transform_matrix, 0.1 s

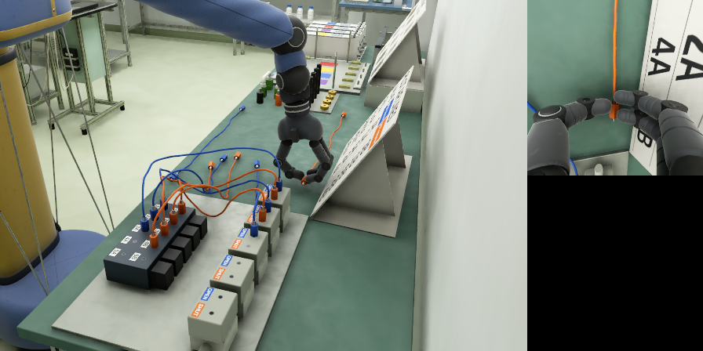R 1023 -193 24, 19 -1 -98, 98 -9 19, 5, tips 0 -17 158, 15 8 160, -15 13 160. Camera 1176 -1233 622, -22 84 -49, 97 26 2
matrix: 0.087 0.978 0.188 1.023 0.996 -0.086 -0.014 -0.193 0.002 0.188 -0.982 0.024; gripper: 0.005; thumb: 0.000 -0.017 0.158; index: 0.015 0.008 0.160; middle: -0.015 0.013 0.160

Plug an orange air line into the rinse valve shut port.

matrix: 0.087 0.979 0.185 1.023 0.996 -0.086 -0.014 -0.194 0.002 0.186 -0.983 0.030; gripper: 0.000; thumb: 0.000 -0.014 0.157; index: 0.015 0.006 0.159; middle: -0.015 0.012 0.159
